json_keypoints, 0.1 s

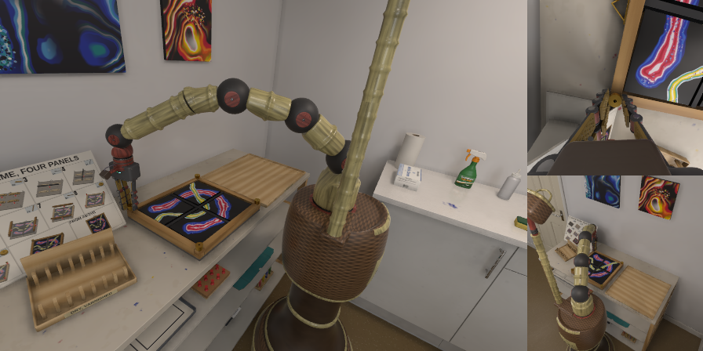R 708 411 928, 1 0 -100, -97 -25 -1, 23. Base. Camera -106 883 1515, 41 -79 -45, -86 -51 10
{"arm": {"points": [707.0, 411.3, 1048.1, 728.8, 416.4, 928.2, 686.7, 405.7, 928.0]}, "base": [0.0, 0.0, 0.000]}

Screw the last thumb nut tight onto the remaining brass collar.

{"arm": {"points": [707.4, 410.1, 1048.9, 736.1, 401.7, 929.0, 680.1, 419.0, 928.7]}, "base": [0.0, -0.1, 0.000]}
